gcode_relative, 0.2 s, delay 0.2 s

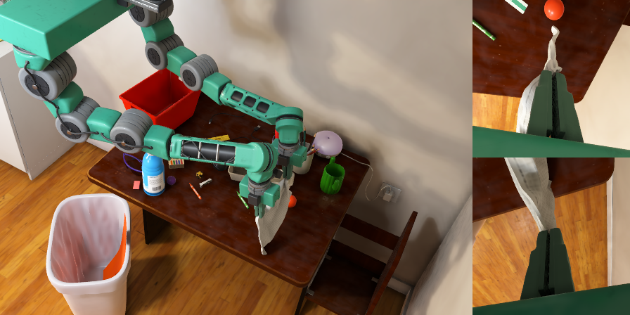R 629 -92 963, 13 0 -99, 99 1 13, 1. L 628 113 950, 13 1 -99, 99 1 13, 3. Base. Camera 963 -1022 2184, -30 64 -70, 87 49 7

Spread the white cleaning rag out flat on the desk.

T1 G91 G1 X-14.8 Y0.5 Z-12.0 A0.2 B0.5 C-0.5 S0.3
T2 G91 G1 X-15.1 Y-0.3 Z-16.0 A-0.3 B0.7 C-0.5 S0.0
